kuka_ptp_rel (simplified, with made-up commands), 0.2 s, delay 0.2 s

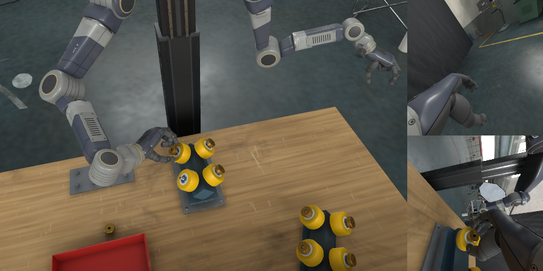R joints 44 57 -78 61 120 -107 -149, 424 -131 125, 0 71 -71, -92 29 28, 37, tips 15 21 124, 24 73 125, 7 73 125, -10 40 66, -21 39 59. L joints 92 23 -18 85 24 -58 -15, 266 698 80, 19 16 -97, -49 -84 -23, 62, tips 15 -8 124, 24 -85 125, 6 -85 125, -10 -40 67, -21 -39 59. Torso joints 664. Base. Camera 1009 -188 870, -63 16 -76, 26 97 0

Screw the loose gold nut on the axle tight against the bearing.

R: PTP_REL {A1 -0.62, A2 0.35, A3 0.12, A4 0.07, A5 -0.78, A6 -0.51, A7 -1.92}
R: GRIP(37.3)
L: GRIP(62.0)
